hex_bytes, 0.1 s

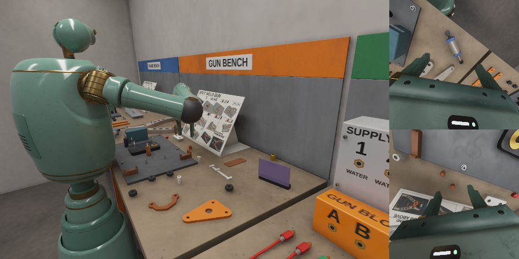R -65 346 1027, 0 100 1, -87 0 49, 62. L -558 243 1304, 0 100 0, -75 0 66, 110. Base. Camera 1287, -2 30 95, 100 6 0

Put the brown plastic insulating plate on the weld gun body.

8506CC8057E880E8B070C800800800800800800000800800800
